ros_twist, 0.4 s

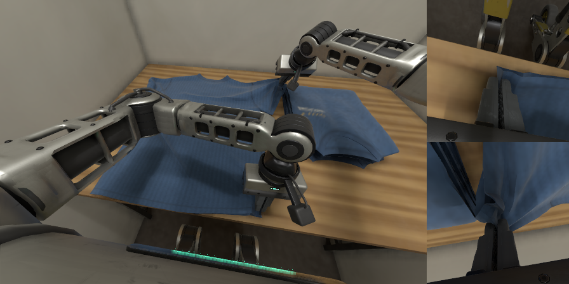R 689 -185 101, 59 1 -81, -3 100 -1, 2. L 226 -92 21, -24 -1 -97, 0 100 -1, 3. Base. Head 8 52. Camera 114 10 399, 61 9 -79, 14 -99 0

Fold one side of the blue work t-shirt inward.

right_twist: {linear: {x: -0.003, y: 0.074, z: 0.072}, angular: {x: -0.20, y: -0.17, z: 0.41}}
right_gripper: {position: 0.004}
left_twist: {linear: {x: 0.000, y: 0.024, z: 0.055}, angular: {x: -0.11, y: 0.01, z: -0.01}}
left_gripper: {position: 0.001}
cmd_vel: {linear: {x: 0.000, y: 0.000}, angular: {z: 0.000}}
head: {pan: 0.00, tilt: 0.00}
